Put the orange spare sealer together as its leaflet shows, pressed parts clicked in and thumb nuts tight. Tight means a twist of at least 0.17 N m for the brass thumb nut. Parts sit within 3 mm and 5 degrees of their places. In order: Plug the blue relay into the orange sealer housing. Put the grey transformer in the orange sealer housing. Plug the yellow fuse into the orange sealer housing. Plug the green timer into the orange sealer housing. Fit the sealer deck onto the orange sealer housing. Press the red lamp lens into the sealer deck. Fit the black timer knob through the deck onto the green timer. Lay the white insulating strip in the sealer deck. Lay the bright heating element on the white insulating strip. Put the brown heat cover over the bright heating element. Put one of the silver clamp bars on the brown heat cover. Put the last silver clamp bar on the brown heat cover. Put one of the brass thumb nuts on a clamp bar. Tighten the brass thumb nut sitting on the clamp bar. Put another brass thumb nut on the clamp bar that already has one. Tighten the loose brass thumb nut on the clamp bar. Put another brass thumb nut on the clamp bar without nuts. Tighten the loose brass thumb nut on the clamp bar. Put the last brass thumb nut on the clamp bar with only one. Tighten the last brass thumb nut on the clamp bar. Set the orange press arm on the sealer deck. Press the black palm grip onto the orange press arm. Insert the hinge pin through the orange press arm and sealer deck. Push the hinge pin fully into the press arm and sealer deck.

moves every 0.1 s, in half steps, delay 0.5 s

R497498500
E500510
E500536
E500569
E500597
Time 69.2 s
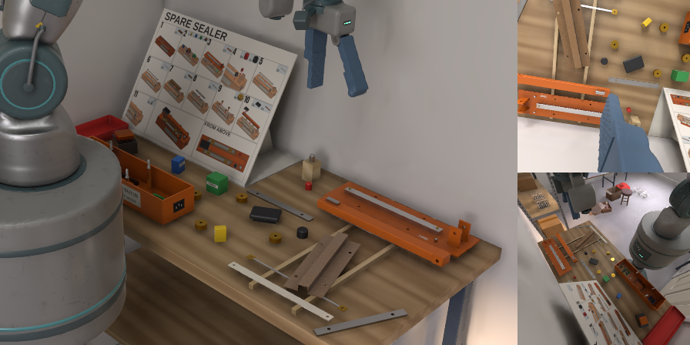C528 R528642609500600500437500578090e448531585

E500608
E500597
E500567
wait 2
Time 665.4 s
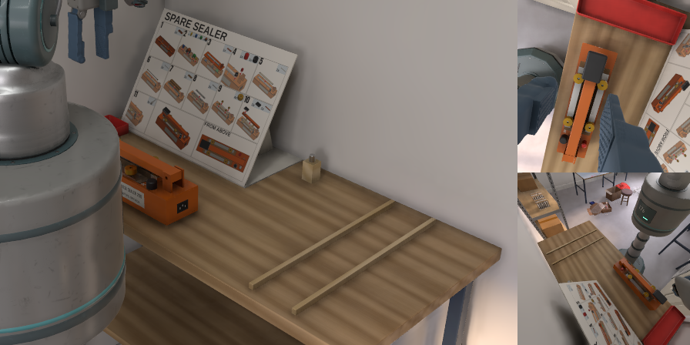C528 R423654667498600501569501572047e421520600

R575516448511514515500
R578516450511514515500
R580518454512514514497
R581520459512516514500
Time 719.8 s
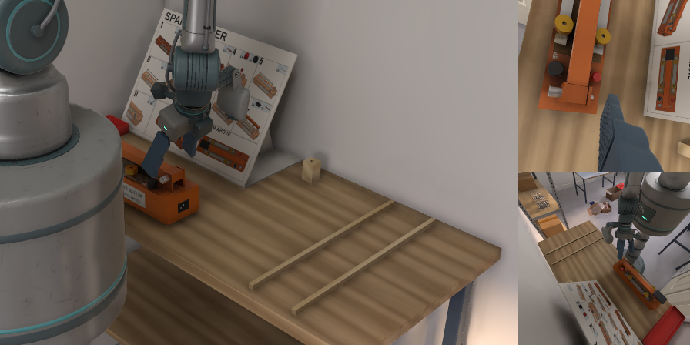C528 R466683628490588547575475562083e468531591

R446458544487496500504
R450462541489498501500
R454464539490498502500
R456468533490498502500
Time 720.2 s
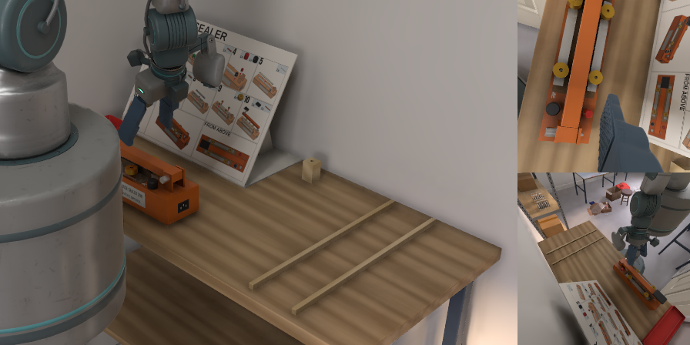C528 R453674639489592537573482566083e450522594

R455466534490498502500
R452464540489498500500
R456464538489498500500
R464470529490498499500
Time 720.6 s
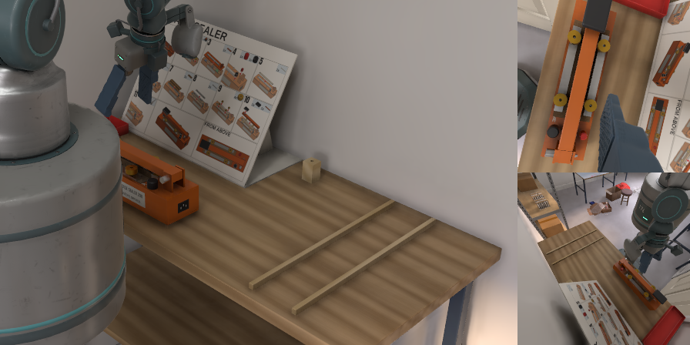C528 R444667648489595530571487569087e441518594

R476478516
R489488506
hold
hold
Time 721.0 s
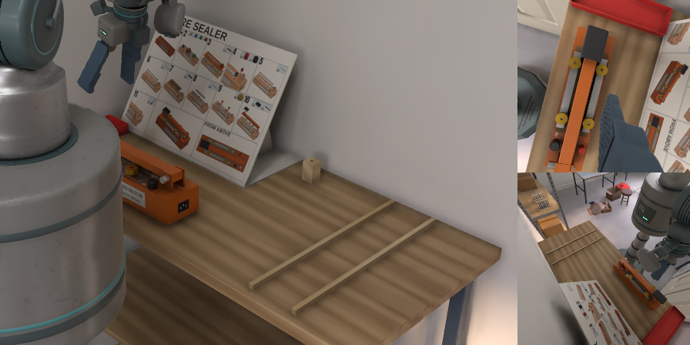C528 R435660656488597523570492571087e433515595

hold
hold
hold
hold
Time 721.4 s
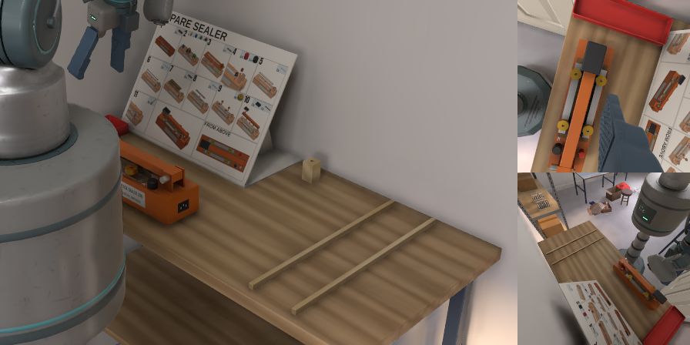C528 R430657660488597519570495572087e428515595

hold
hold
hold
hold
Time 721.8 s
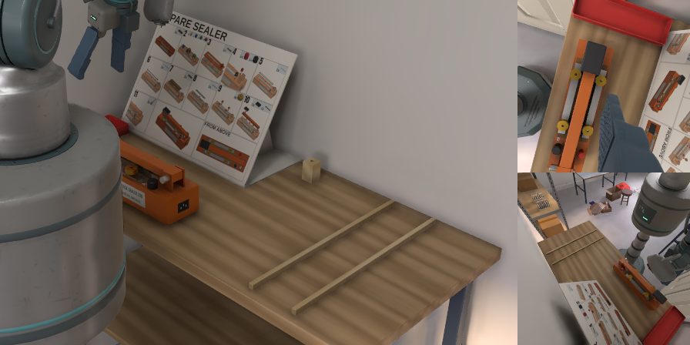C528 R430657660488597519570495572087e429515595

hold
hold
hold
hold
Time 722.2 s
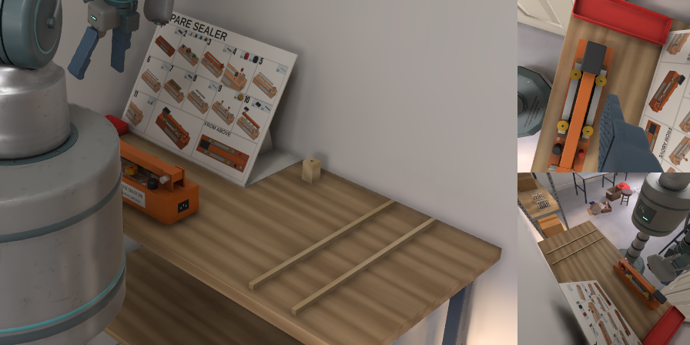C528 R431657660488597519570495572087e429515595

done
